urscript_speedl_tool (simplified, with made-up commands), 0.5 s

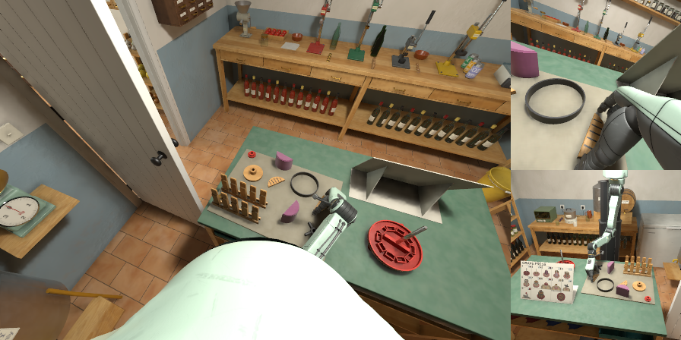R 319 861 442, -22 96 17, 63 0 78, 76, tips 20 -9 149, 20 120 150, 7 52 90, -13 48 80. Base. Camera 895, 0 80 60, 100 0 0

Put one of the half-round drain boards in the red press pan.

speedl(in_tool([-0.003, 0.000, 0.007, 0.00, 0.00, 0.00]), a=5)
rq_move(105)
set_thumb([0.000, 0.012, 0.000])
set_index([0.000, -0.011, 0.000])
set_middle([0.000, 0.000, 0.000])
set_ring([0.000, 0.000, 0.000])
set_base([0.000, 0.000, 0.000])
